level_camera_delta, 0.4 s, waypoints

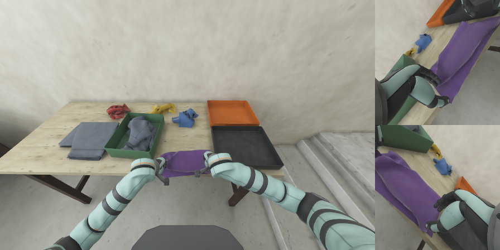R 92 558 297, -1 100 0, -6 0 100, 35, tips 13 15 105, 18 63 105, 3 63 105. L -120 580 276, 0 100 -4, -17 -4 -99, 35, tips 13 -15 104, 17 -63 105, 3 -63 105. Base. Head 0 40. Camera 1429, 0 70 71, 100 0 0

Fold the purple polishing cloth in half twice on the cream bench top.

R484518498500507500501t500500500i500500500m500500500 L505499523504521498501t500500500i500499500m500500500 B500500500
